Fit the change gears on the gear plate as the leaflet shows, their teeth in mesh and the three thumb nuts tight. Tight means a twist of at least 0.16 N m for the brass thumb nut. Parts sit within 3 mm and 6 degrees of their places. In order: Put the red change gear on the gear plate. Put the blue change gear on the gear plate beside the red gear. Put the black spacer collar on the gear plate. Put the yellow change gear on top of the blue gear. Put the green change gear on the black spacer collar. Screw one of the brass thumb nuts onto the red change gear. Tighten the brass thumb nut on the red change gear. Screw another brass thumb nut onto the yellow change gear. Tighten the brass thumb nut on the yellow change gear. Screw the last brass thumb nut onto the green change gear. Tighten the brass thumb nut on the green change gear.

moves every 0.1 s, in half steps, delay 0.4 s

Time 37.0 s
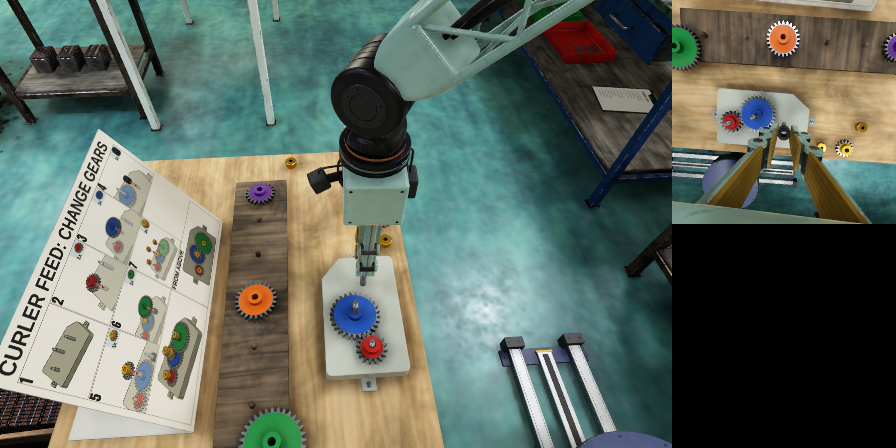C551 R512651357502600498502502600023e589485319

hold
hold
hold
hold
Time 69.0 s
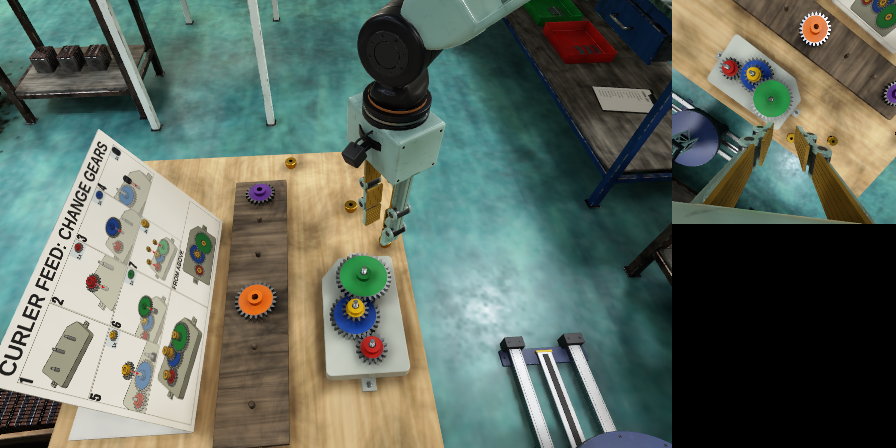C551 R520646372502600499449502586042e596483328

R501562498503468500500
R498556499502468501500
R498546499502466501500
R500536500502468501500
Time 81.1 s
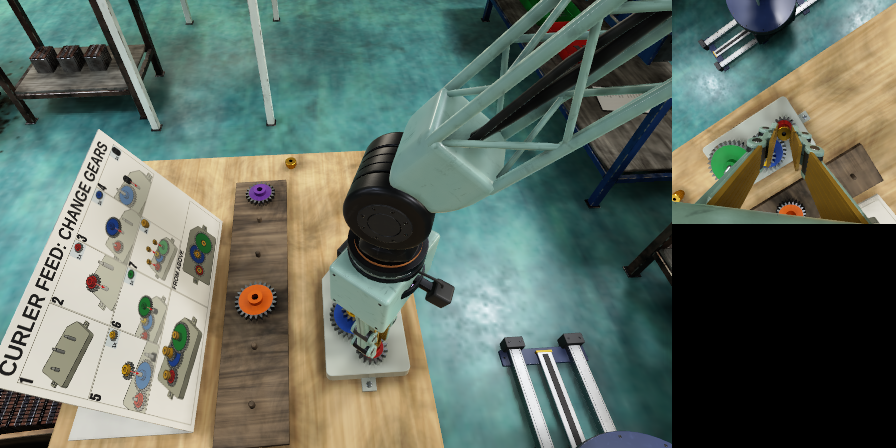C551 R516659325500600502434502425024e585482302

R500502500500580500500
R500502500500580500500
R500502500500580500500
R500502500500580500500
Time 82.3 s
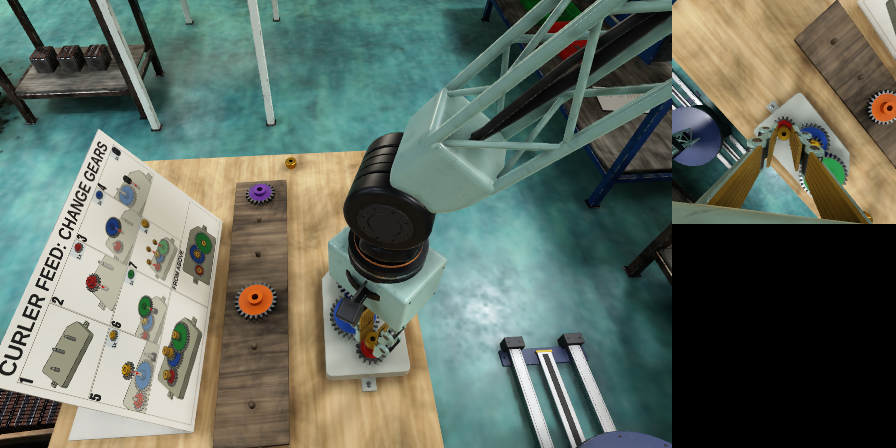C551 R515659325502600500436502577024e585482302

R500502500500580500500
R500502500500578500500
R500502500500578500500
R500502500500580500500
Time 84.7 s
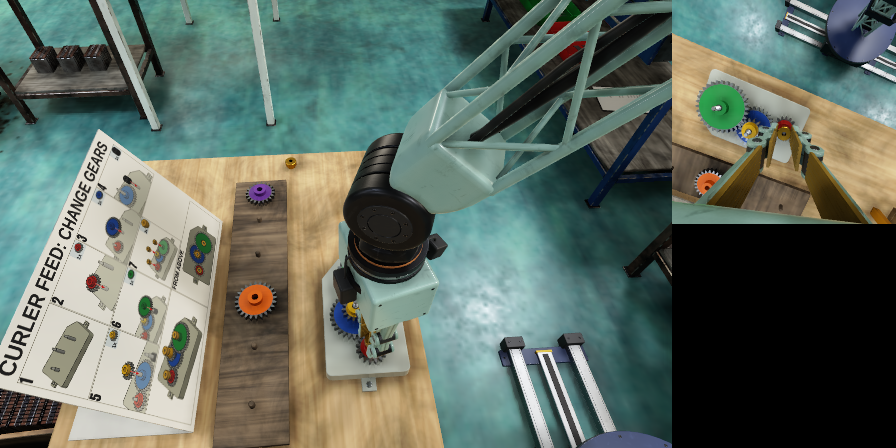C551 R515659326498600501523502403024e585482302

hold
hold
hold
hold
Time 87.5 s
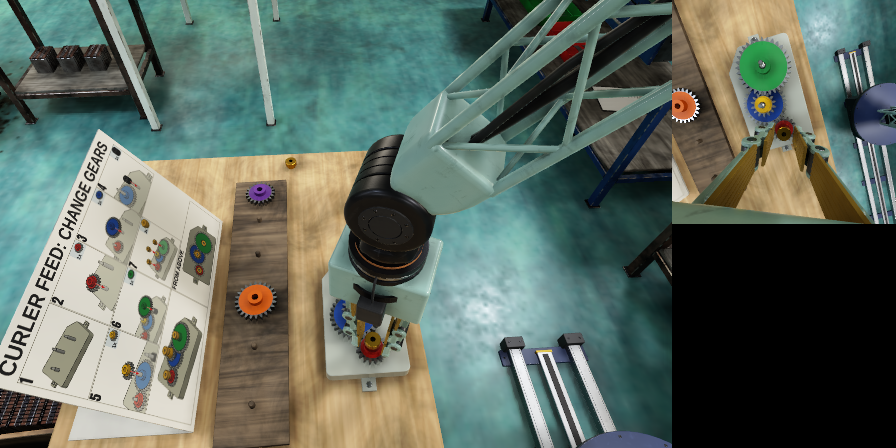C551 R515660326498600499593502462037e585482302

R500500500500420500500
R500500500500420500500
R500500500500420500500
R500500500500422500500
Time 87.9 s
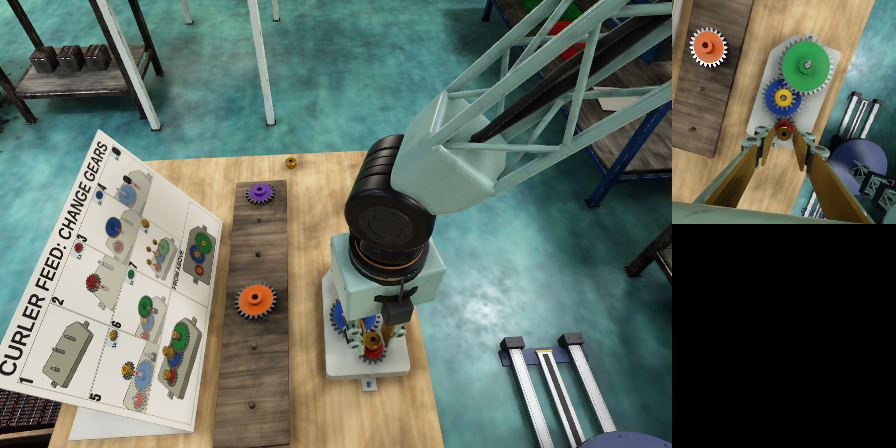C551 R515660325499600498597502522037e585482302

R500500500500420500500
R500500500500420500500
R500500500500420500500
R500500500500420500500
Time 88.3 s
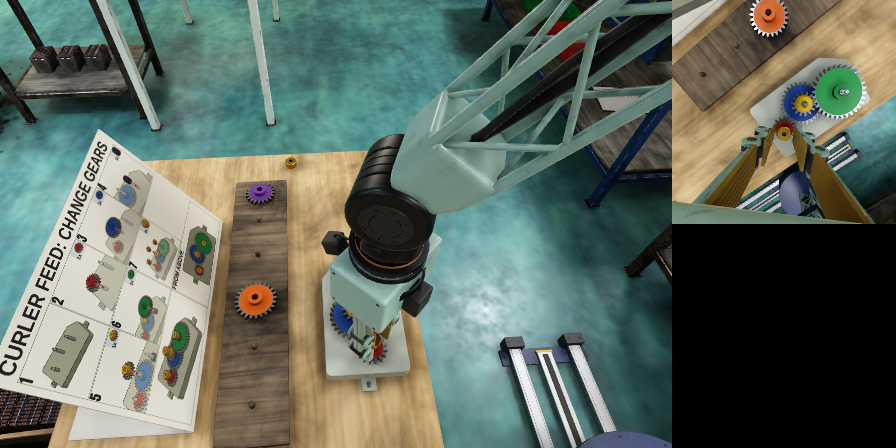C551 R515660325500600498561502579037e585482302

R500500500500420500500
R500500500500420500500
R500500500500422500500
R500500500502422501500
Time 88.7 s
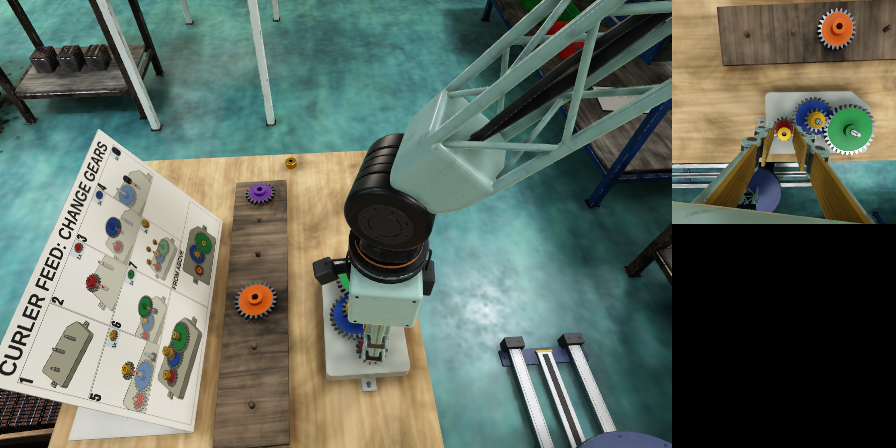C551 R515660325501600498504502600037e585482302

R500500500502420501500
R500500500500420500500
R500500500500420500500
R500500500500420500500
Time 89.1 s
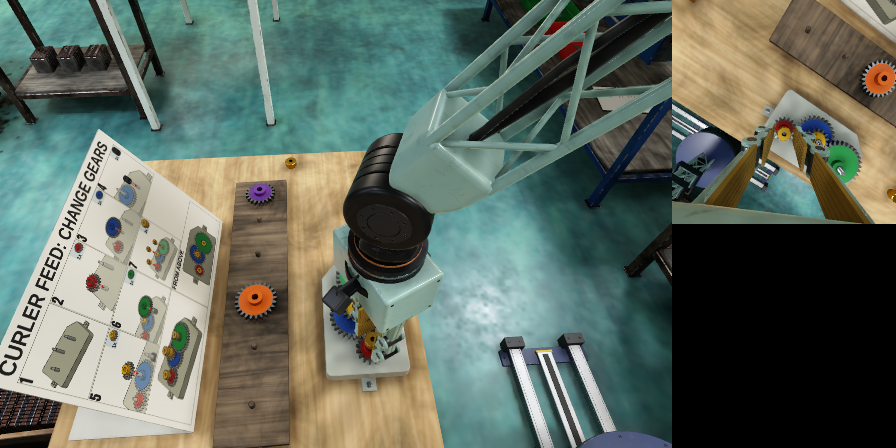C551 R515660324502600499447502585037e585482302

R500500500500420500500
R500500500500420500500
R500500500500420500500
R500500500500422500500
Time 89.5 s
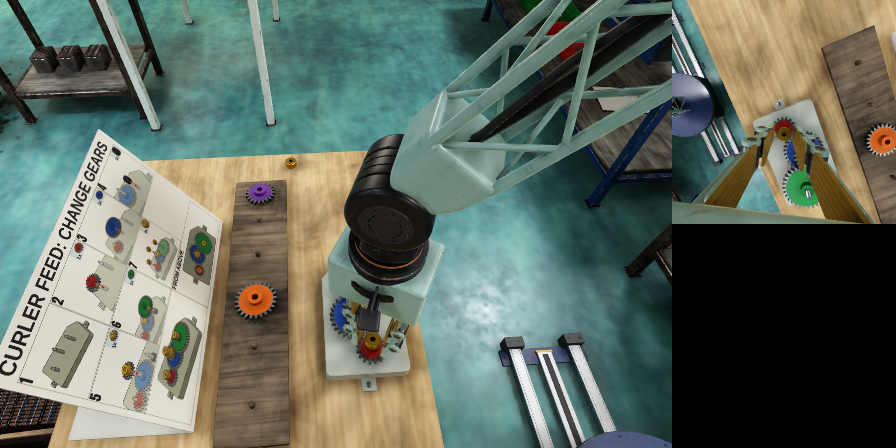C551 R516660325502600501408501538037e585482302

R500500500500422500500
R500500500500420500500
R500500500500422500500
R500500500500432500500
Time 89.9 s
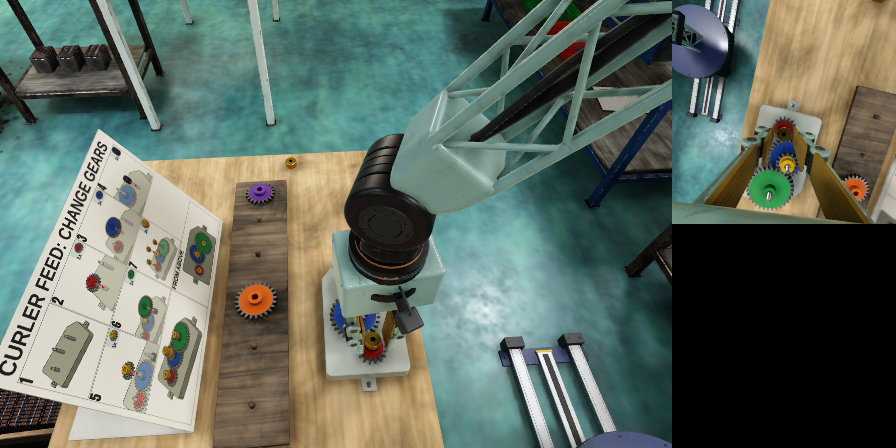C551 R516659325501600502402501478037e585482302

R500500500500446500500
R500500500500470500500
hold
hold
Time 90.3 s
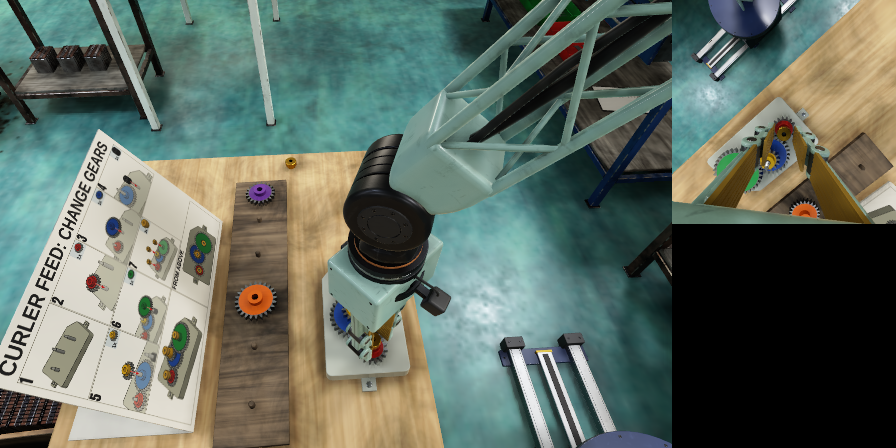C551 R516660325500600502426502432037e585482302

hold
R500500500500502500486
hold
hold
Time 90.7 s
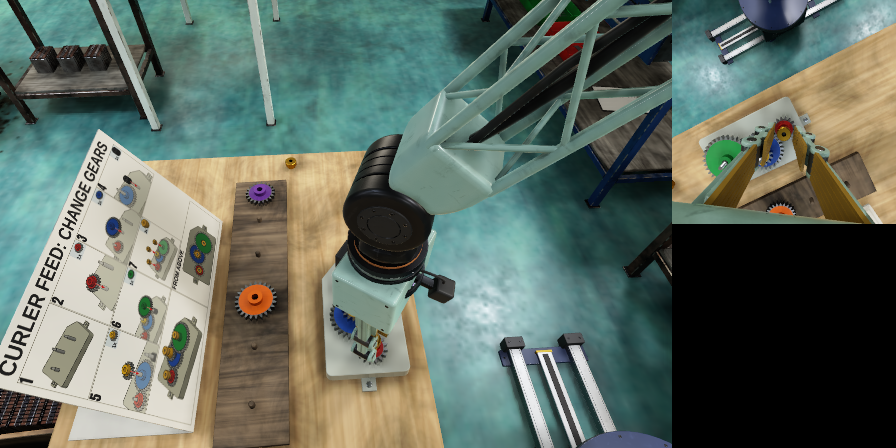C551 R516660325500600502446502416037e585482302

hold
hold
R500500500500500500496
hold
hold
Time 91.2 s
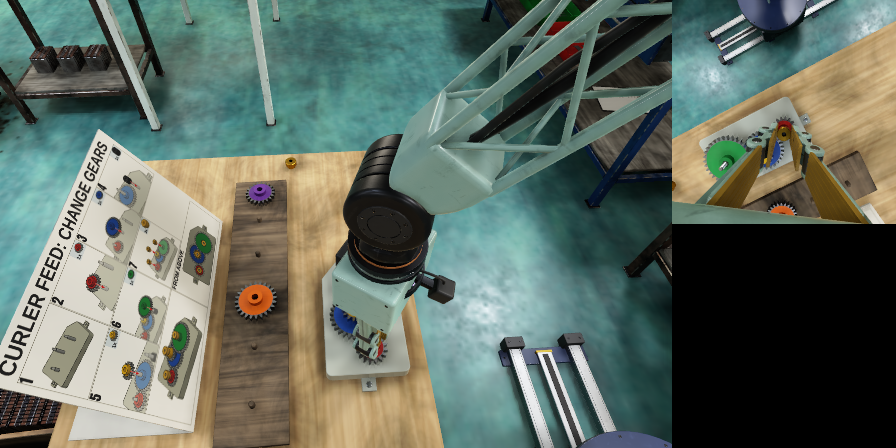C551 R516660325500600502445502416025e585482302

R500500500500520500500
R500500500500544500500
R500500500500564500500
R500500500500576500500
R500500500500582500500
R500500500500582500500
R500500500500582500500
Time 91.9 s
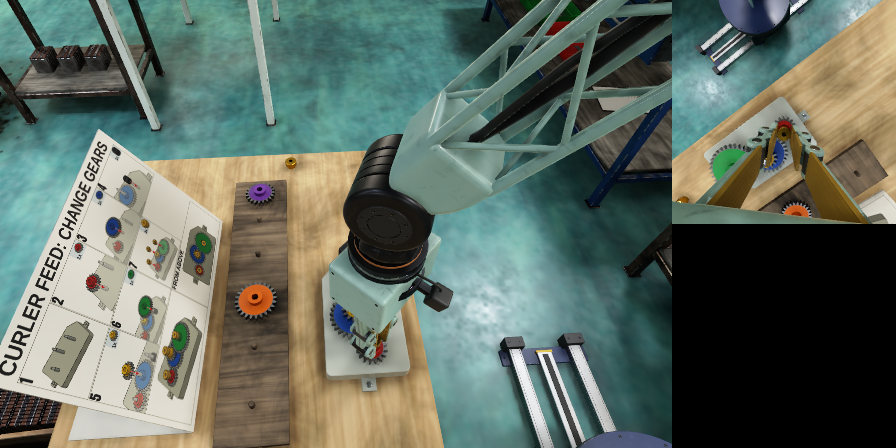C551 R516660325500600502428502430025e585482302

R500500500500580500500
R500500500500580500500
R500500500500582500500
R500500500500582500500
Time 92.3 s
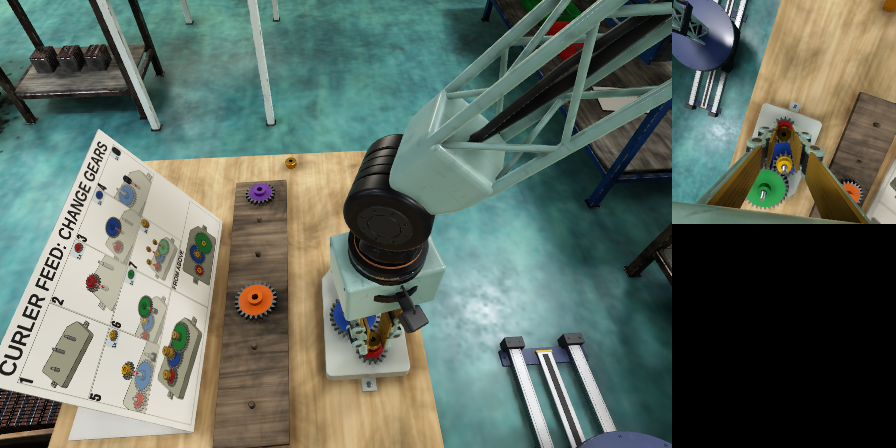C551 R516660325501600502401502485025e585482302

R500500500500582500500
R500500500500582500500
R500500500500580500500
R500500500500580500500
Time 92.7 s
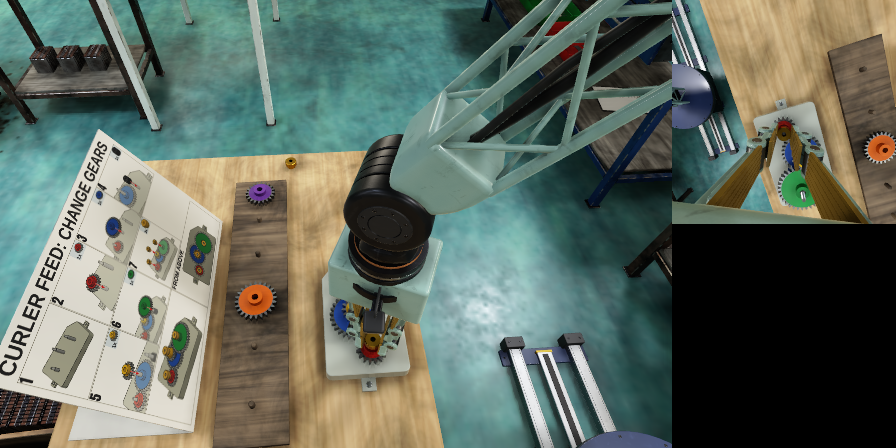C551 R515660324502600501411501545025e585482302

R500500500500582500500
R500500500500582500500
R502500501500580500500
R502500501500582500500
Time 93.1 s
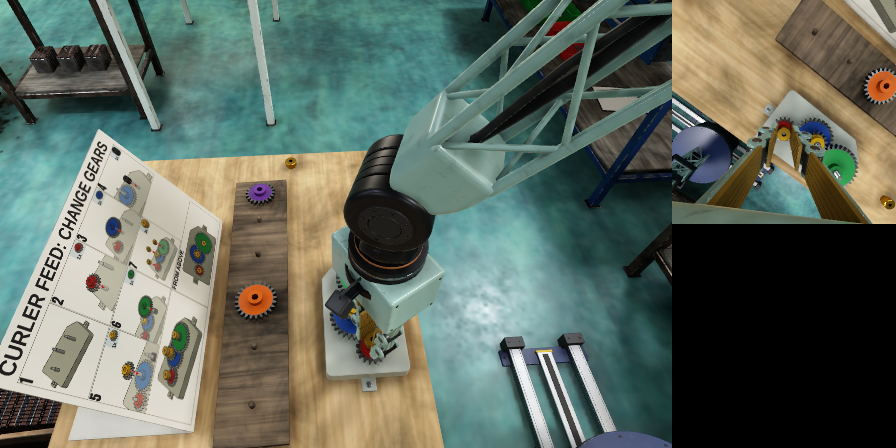C551 R515660325502600499453501588025e585482302

R500500500500582500500
R500500500500582500500
R500500500500580500500
R500500500500582500500
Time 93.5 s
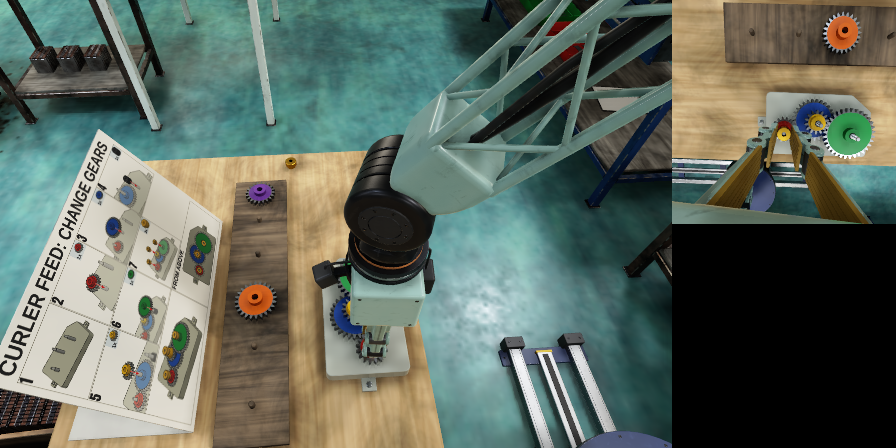C551 R515660325501600498506501600025e585482302

R501500498500582500500
R501500498500580500500
R500500500498582499500
R500500500498582499500
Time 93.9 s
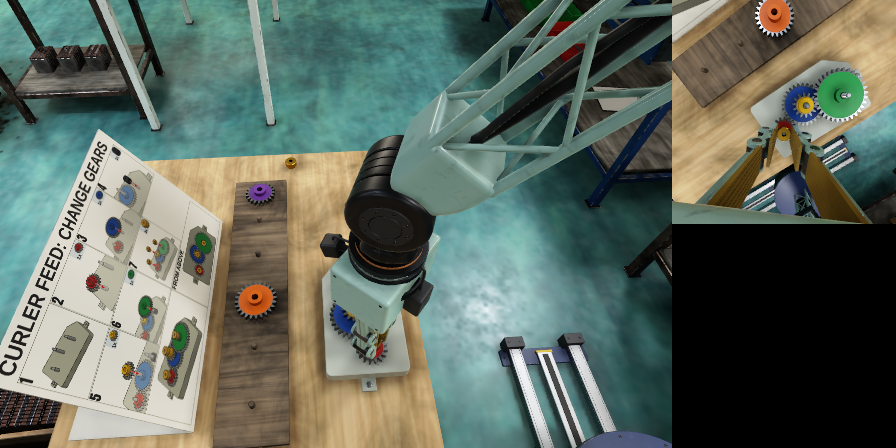C551 R515660325500600498569501572025e585482302

R500500500499580502500
R500500500502580501500
R500500500500582500500
R500500500498582499500
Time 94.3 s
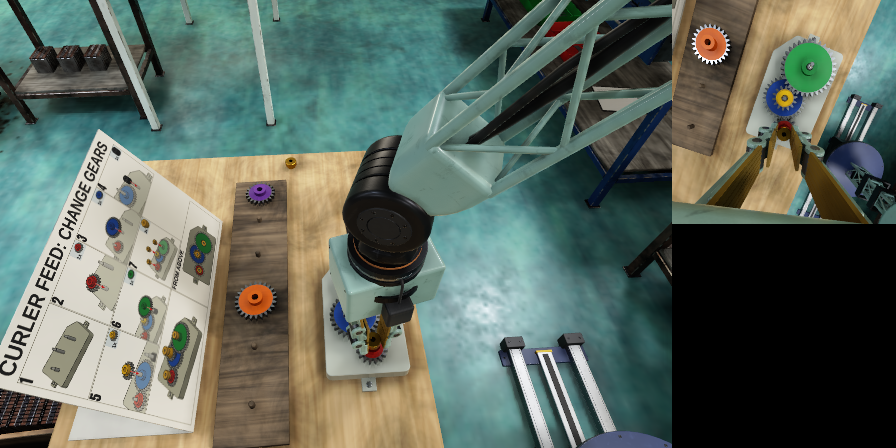C551 R515660326499600498598501518025e584482302

R500500500499580502500
R500500500500580500500
R500500500500582500500
R500500500500582500500
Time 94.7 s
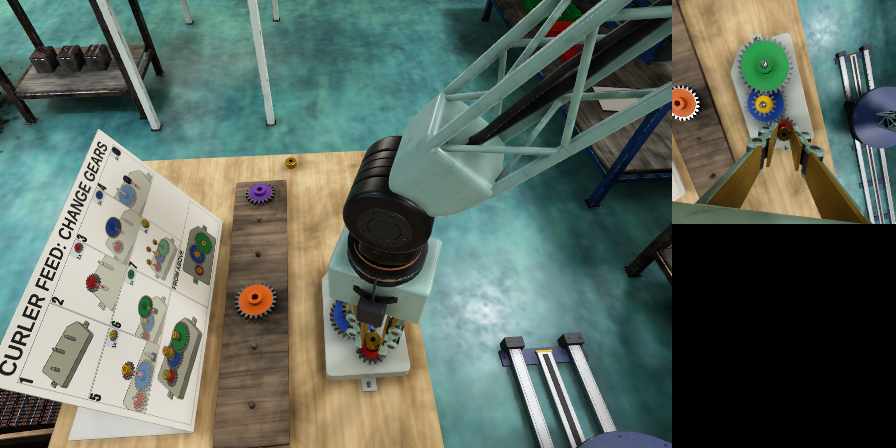C551 R515660326498600499591501458025e584482302

R500500500500580500500
R500500500500580500500
R500500500500568500500
R500500500500552500500
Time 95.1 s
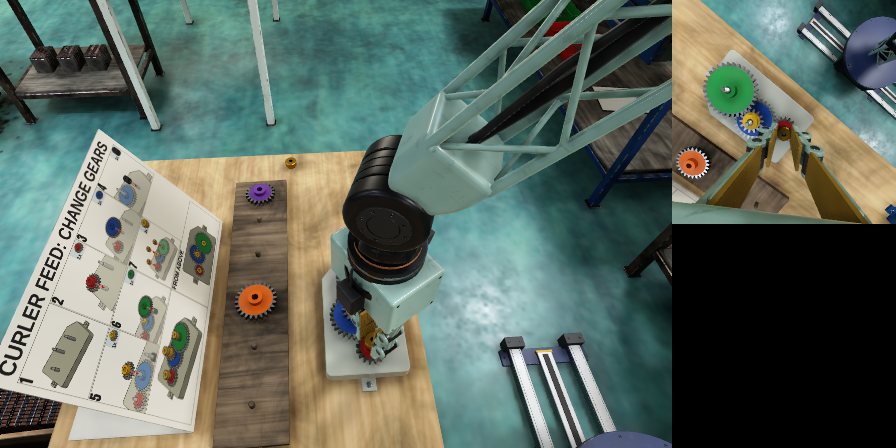C551 R515660326498600501549501413025e585482302

R500500500500530500500
hold
hold
hold
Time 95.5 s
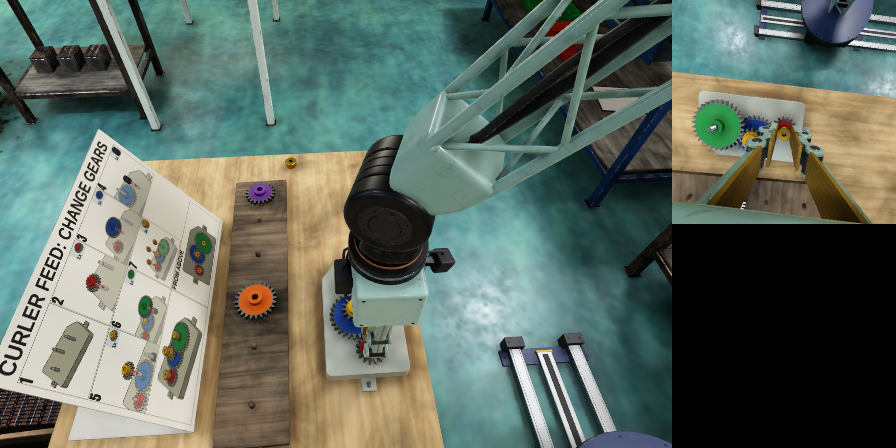C551 R516660326498600501497501400025e584482302

hold
hold
hold
hold
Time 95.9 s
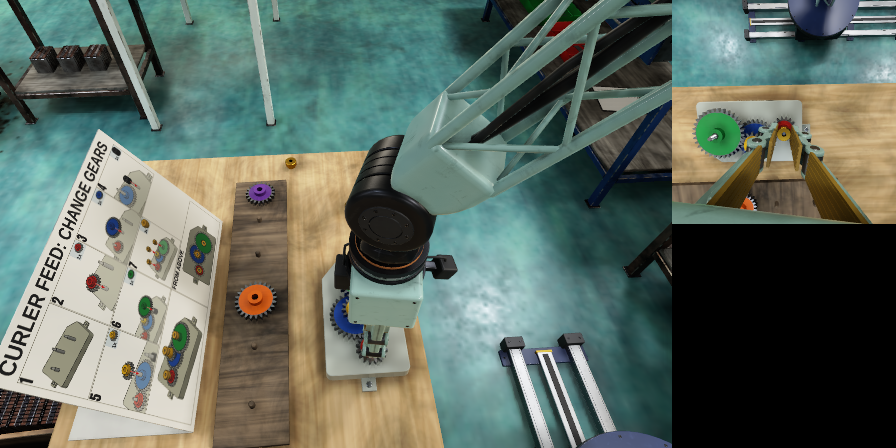C551 R516660326498600502488501401025e585482302

R500500500500500500515
R500500500500500500512
hold
hold
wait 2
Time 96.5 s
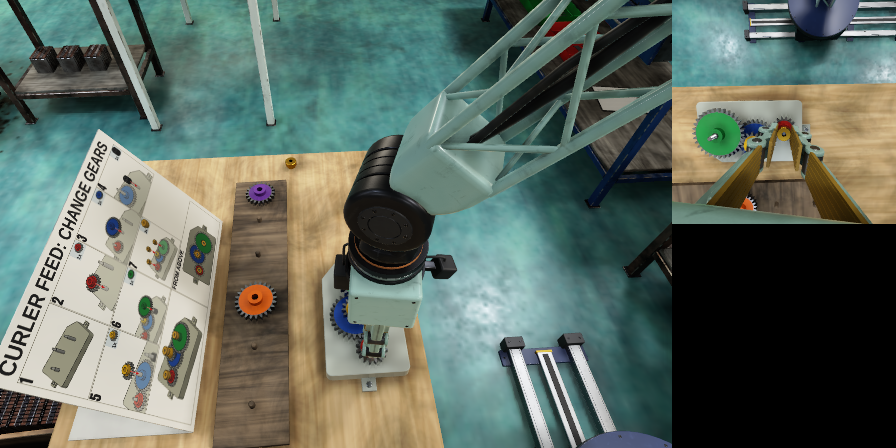C551 R516660326499600502488501401025e585482302

R500500500500478500500
R500500500500456500500
R500500500500436500500
R500500500500424500500
R500500500500420500500
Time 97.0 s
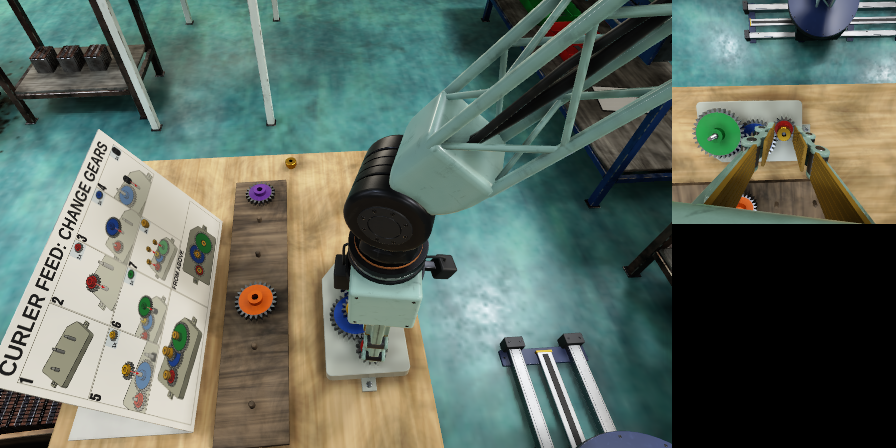C551 R516660326499600502488501401037e585482302

R500500500500418500500
R500500500500418500500
R500500500500420500500
R500500500500420500500
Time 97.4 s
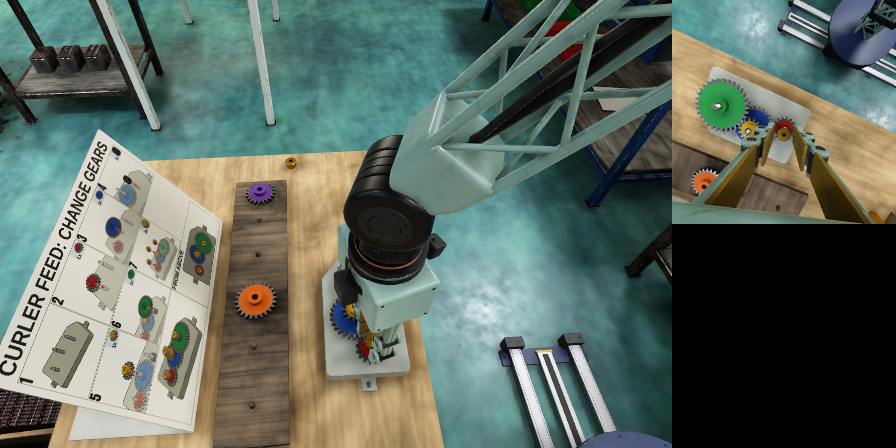C551 R516660326498600501540501408037e585482302

R500500500500418500500
R499500502500418500500
R499500502500420500500
R500500500500420500500
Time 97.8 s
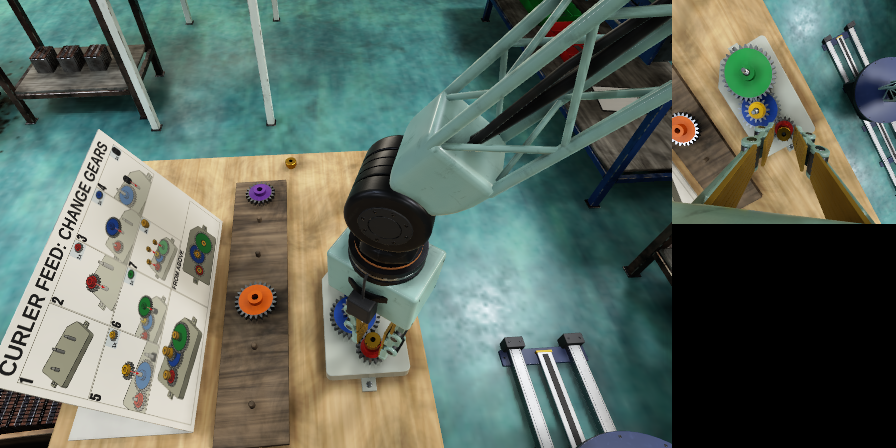C551 R515660326498600500586502448037e585482302

R500500500500418500500
R500500500500418500500
R500500500500418500500
R500500500500420500500
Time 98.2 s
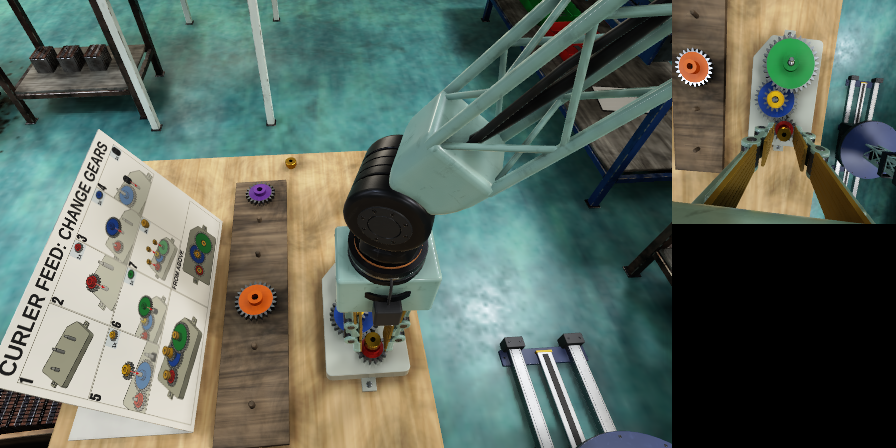C551 R515660326499600498600502508037e585482302

R500500500500418500500
R500502500500418500500
R500500500500420500500
R500500500500420500500
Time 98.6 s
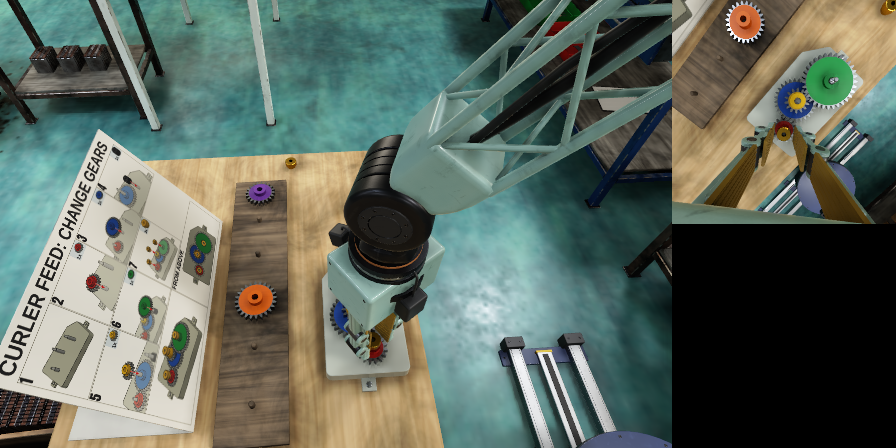C551 R515660325500600498581502559037e585482302

R500500500500418500500
R500500500500418500500
R500500500500420500500
R500500500500420500500
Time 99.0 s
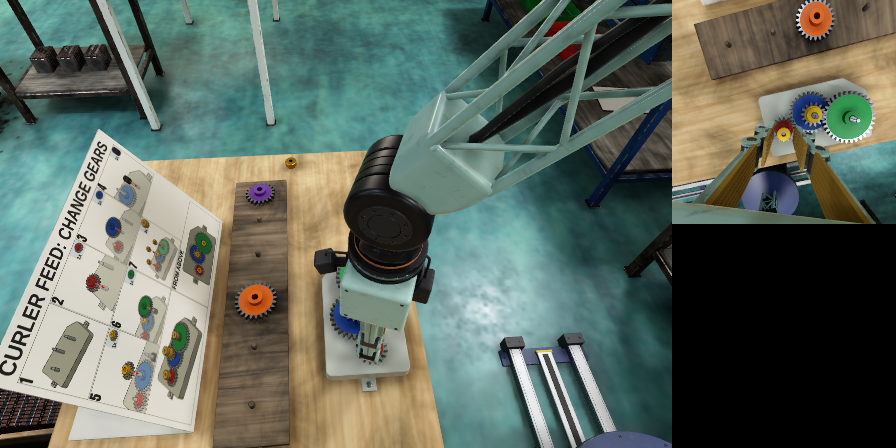C551 R515660325501600498525502597037e584482302

R500500500500418500500
R500500500500418500500
R500500500500418500500
R500500500500420500500
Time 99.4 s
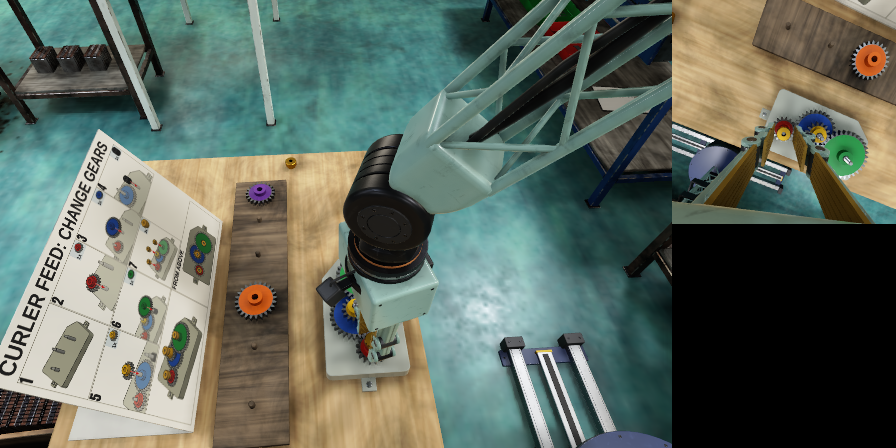C551 R515660325502600499463502593037e584482302

R501500498500420500500
R501500498500418500500
R500500500500418500500
R500500500500418500500
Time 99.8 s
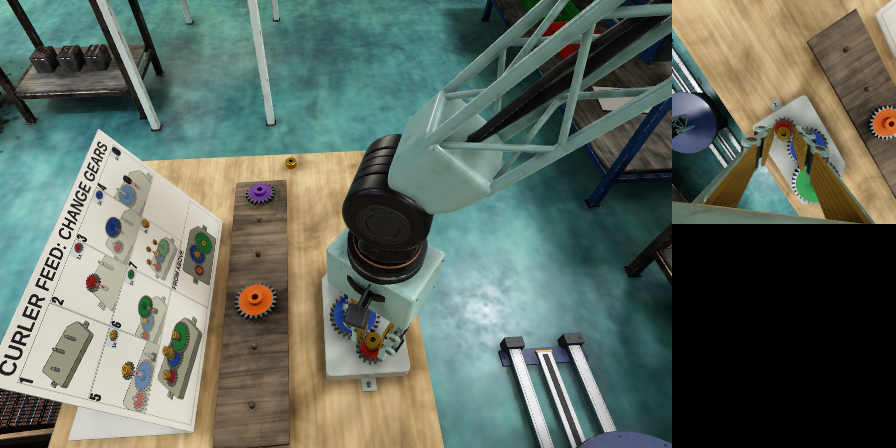C551 R515660325502600500416502554037e584483302

R500500500500420500500
R500500500500420500500
R500500500500420500500
R500500500499420502500
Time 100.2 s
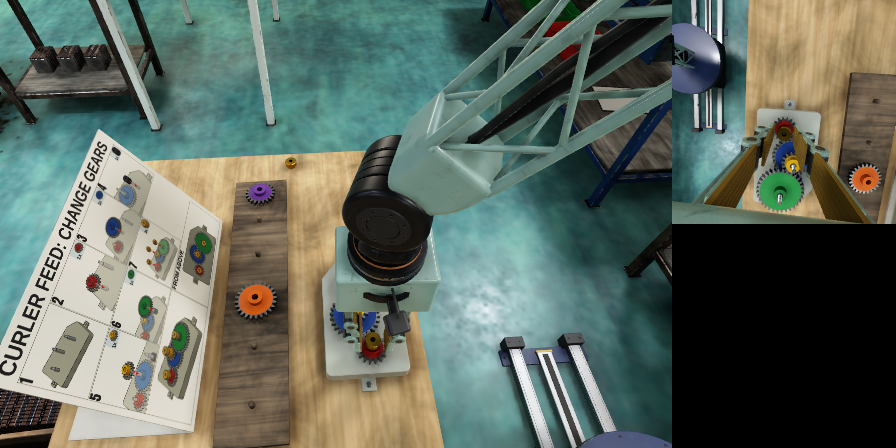C551 R516660325502600502400502495037e584483302

R500500500499432502500
R499500502500446500500
R498500499500470500500
R500500500
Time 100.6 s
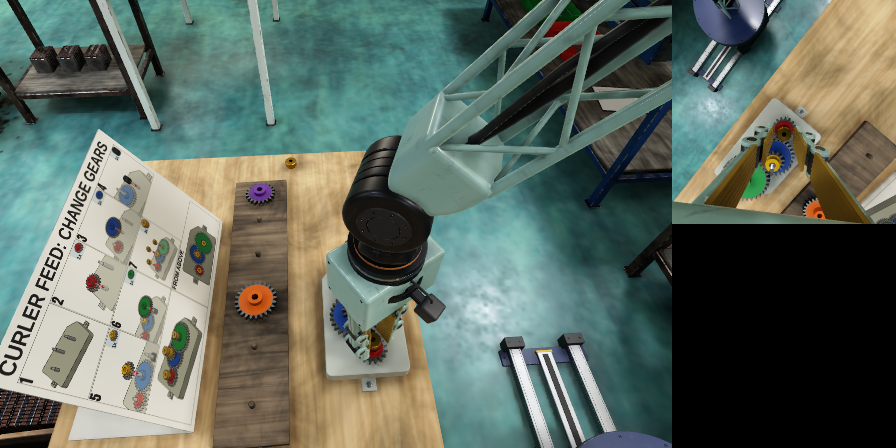C551 R516660325501600502421502438037e584483302

R502500501500500500500
R500500500
R500500500500500500485
hold
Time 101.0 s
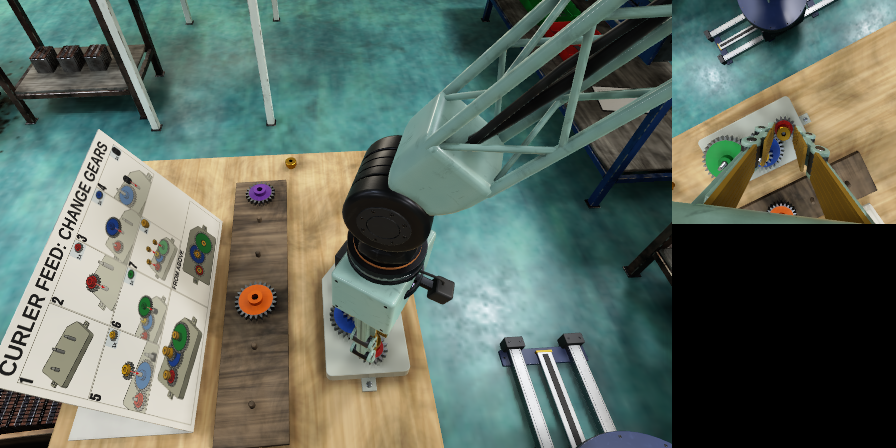C551 R516660325500600502446501416037e584482302

hold
hold
hold
R500500500500500500496
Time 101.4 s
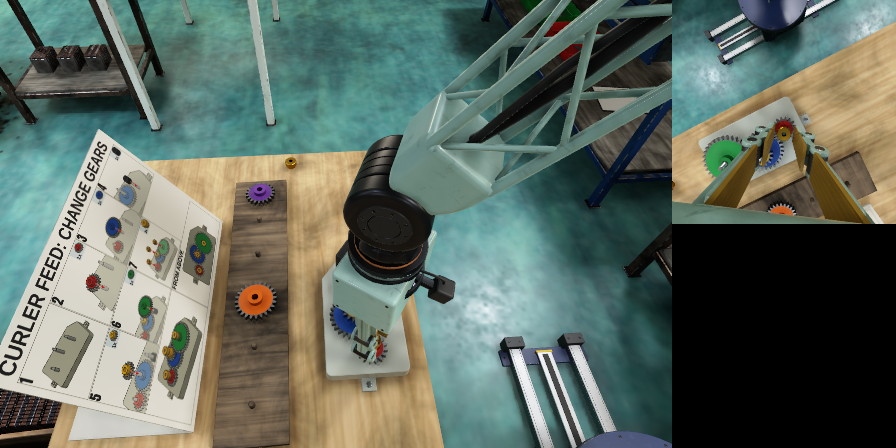C551 R516660325499600502446501416031e584482302

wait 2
R500500500500522500500
R500500500500546500500
R500500500500564500500
R500500500500576500500
R500500500500580500500
R500500500500582500500
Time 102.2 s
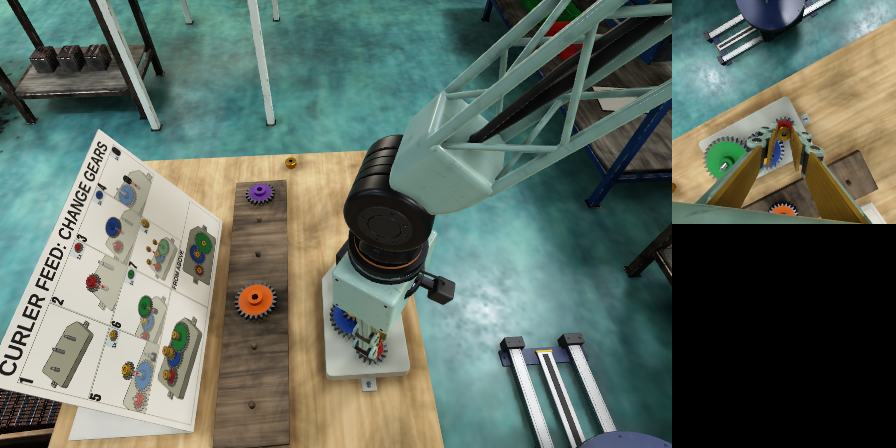C551 R516660325499600502444501417025e585482302

R500500500500582500500
R500500500500580500500
R500500500500582500500
R500500500500582500500
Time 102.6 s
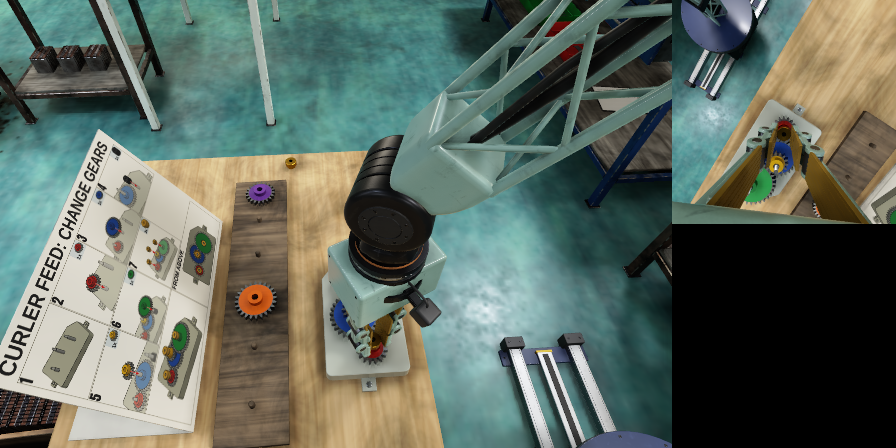C551 R516660325501600502408501462025e585482302

R500500500500582500500
R500500500500580500500
R500500500500580500500
R500500500500582500500
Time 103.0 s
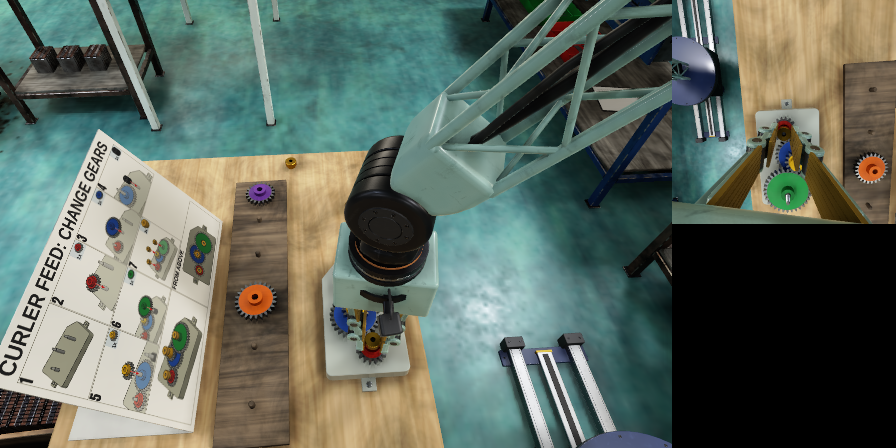C551 R516660325502600501403501523025e585482302

R500500500500582500500
R500500500500582500500
R500500500500582500500
R500500500500582500500
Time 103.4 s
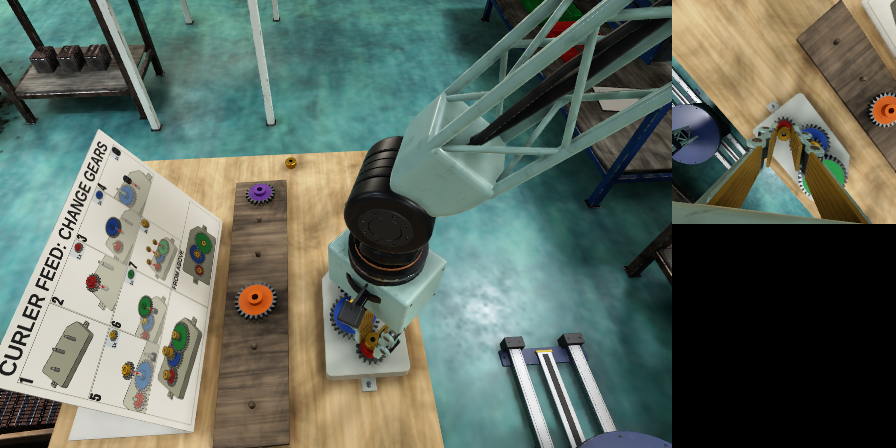C551 R515660325502600500434501575025e584482302

R500500500499580502500
R500500500499580502500
R500500500500582500500
R500500500500582497500
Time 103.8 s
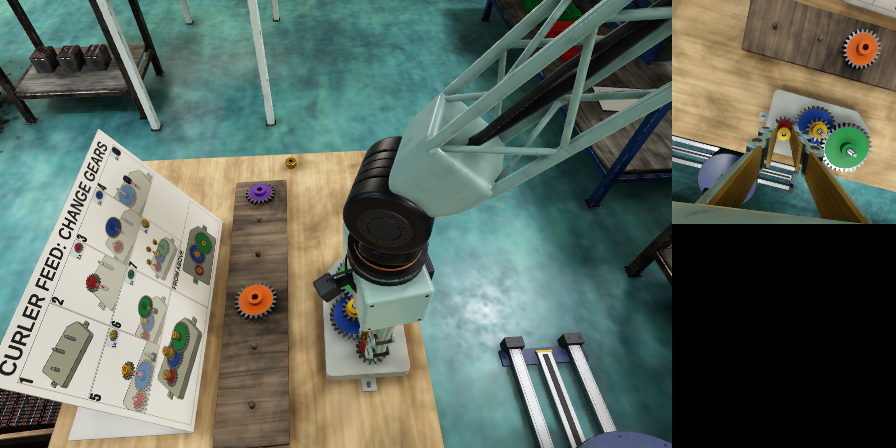C551 R515660325502600499491501600025e584482302

R500500500498580499500
R500500500499582502500
R500500500502582501500
R500500500500582500500
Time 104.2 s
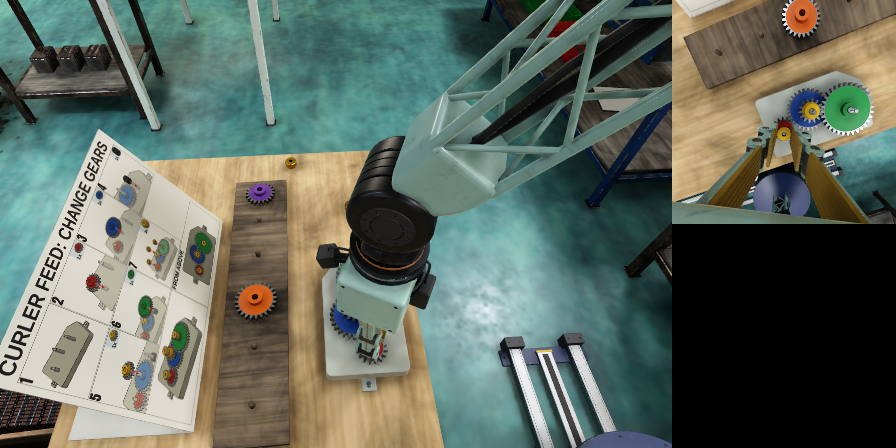C551 R515660325500600498550501586025e585482302

R500500500500580500500
R500500500500580500500
R500502500500582500500
R500502500499582502500
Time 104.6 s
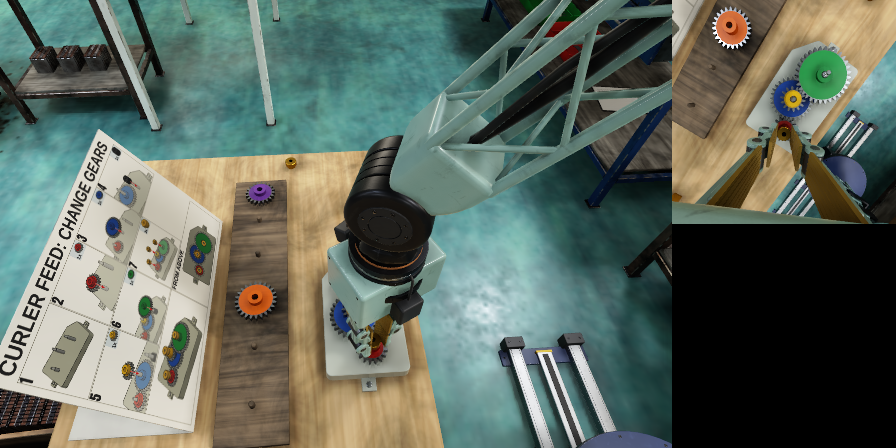C551 R515660325499600498591502541025e584482302

R500502500499582502500
R500502500500582500500
R500502500501580498500
R500502500500580500500
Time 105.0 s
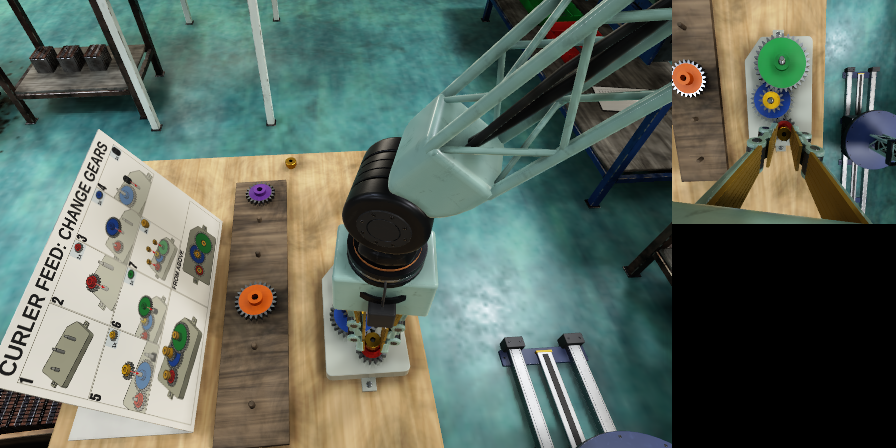C551 R515660326499600499599501488025e584483302

R500502500499582502500
R500502500499582502500
R500502500500580500500
R500502500501568498500
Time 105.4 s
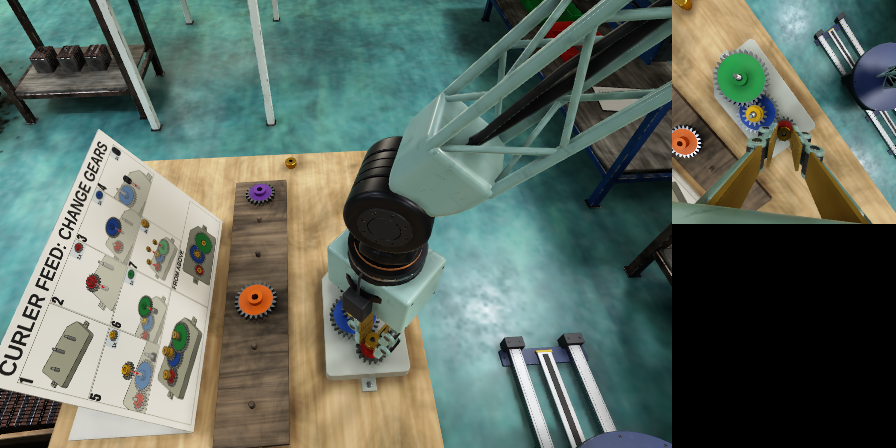C551 R515660326498600500574502432025e584483302

R500502500500552500500
R500502500500530500500
hold
hold
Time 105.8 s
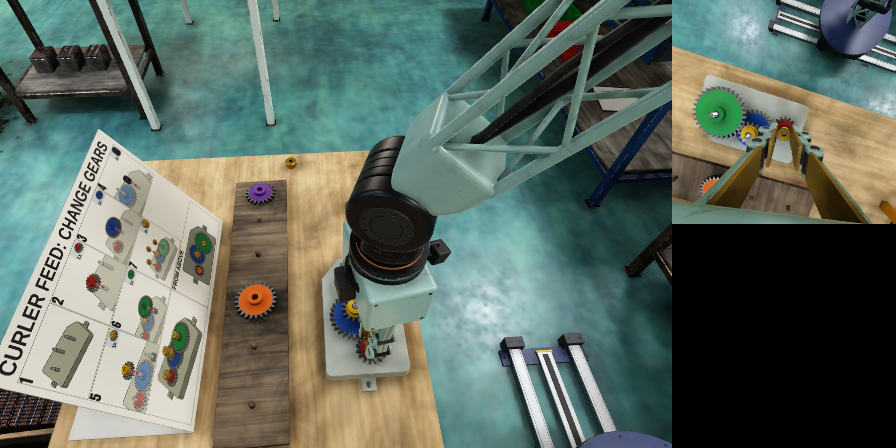C551 R516660326498600501521502402025e584482302

hold
hold
hold
hold
